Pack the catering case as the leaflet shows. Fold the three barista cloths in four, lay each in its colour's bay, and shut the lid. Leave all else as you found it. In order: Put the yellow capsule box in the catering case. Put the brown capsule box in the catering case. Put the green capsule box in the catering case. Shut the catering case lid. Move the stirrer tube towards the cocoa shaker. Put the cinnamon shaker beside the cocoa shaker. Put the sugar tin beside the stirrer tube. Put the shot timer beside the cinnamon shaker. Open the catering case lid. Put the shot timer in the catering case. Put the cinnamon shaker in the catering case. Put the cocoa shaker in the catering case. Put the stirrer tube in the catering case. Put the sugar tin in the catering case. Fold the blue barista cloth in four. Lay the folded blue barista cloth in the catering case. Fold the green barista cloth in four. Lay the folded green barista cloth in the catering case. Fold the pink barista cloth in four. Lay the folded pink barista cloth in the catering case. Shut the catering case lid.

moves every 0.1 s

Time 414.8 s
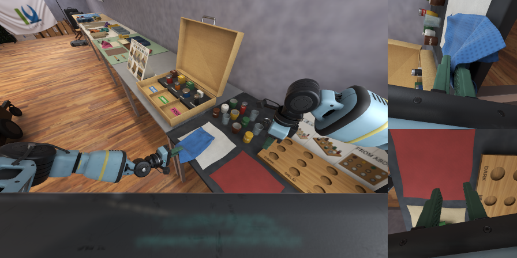C548 R568606322500600500562500579033e628561275 L482647344574531560476595481008e387580290 E500549

L507488506492501509500
L507488505493501509500
L507488505493500509500
L507488505492500510500
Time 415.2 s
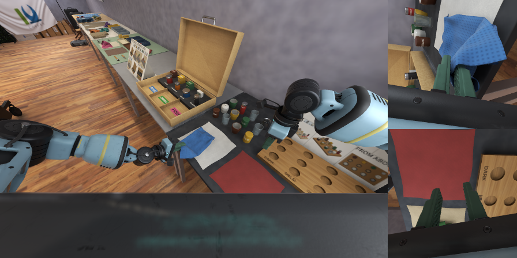C548 R568606322500600500562500579033e628561275 L485642346569547555463588471008e390568297 E500549

L507489506492500510500
L506489506493499509500e522462518
L503494503496499506500e513478509
L500498501498500502500
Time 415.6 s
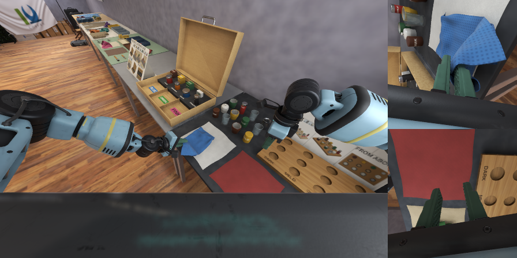C548 R568606322500600500562500579033e628561275 L487638348563558551454581464008e398553305 E500549

L499500500
hold
hold
hold
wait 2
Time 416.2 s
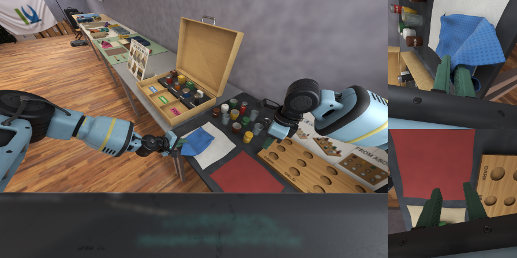C548 R568606322500600500562500579033e628561275 L487638348564558550454581464008e398553305 E500549

L504489503497500504500e513478507
L508479506493500509500e529453513
L510475507491500511500
L508477505491500511500
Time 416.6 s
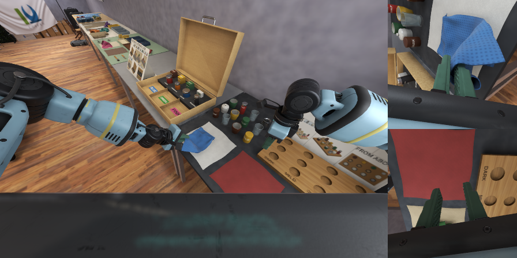C548 R568605322500600500562500579033e628561275 L489632350559566546448575459008e409537308 E500549

L505480505493499509500
L504486504495499507500e530467498
L504489503496500506500e519480498
L504488504496500505500e514483497
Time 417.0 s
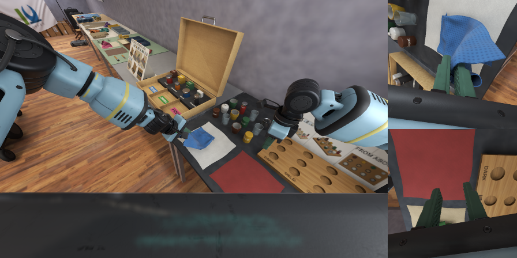C548 R568606322500600500562500579033e628561275 L492624352548578539439562451008e422521308 E500549

L504489503496500504500e512486497
R500499500500501500500 L504490502497500504500e511488497
L503492502497500504500e510491497
L503492502497500503500e509491497
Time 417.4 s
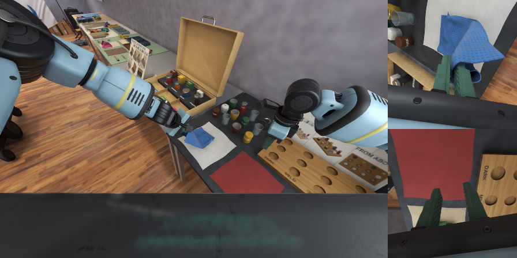C548 R568605322500600500562500578033e628561275 L493620353544582536436557449008e427516307 E500549

L503490503497500503500e508491497
L503492502497500504500e505495498
L505484503496500506500e491503500
L505477503493500509500e482512503
